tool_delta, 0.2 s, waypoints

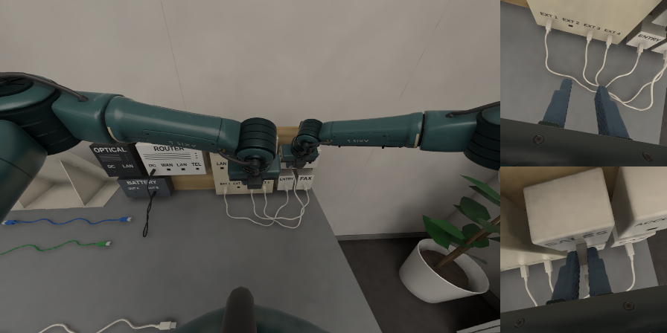R 154 369 510, -2 85 52, 100 -1 4, 12. L 6 306 347, -2 85 52, 100 0 5, 30. Base. Camera 1334, 0 60 80, 100 0 0

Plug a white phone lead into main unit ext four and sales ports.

R502499501501501500489 L500500500
